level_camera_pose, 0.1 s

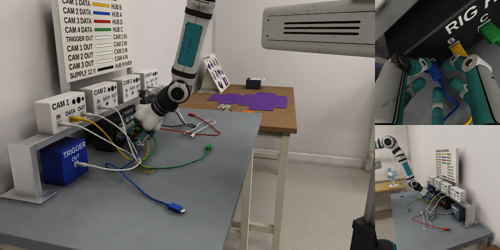R -202 350 1034, -71 67 21, 64 74 -19, 43, tips 0 -29 147, 27 -9 147, 17 24 147, -17 24 147, -27 -9 146. Base. Camera 401, 0 29 96, 100 0 0
R449587509429567521564574481043t500500500i500500500m500500500r500500500l500500500 B500500500

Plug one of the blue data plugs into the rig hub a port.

R449587508429567521564574481040t500502500i498501500m499498500r501499500l501500500
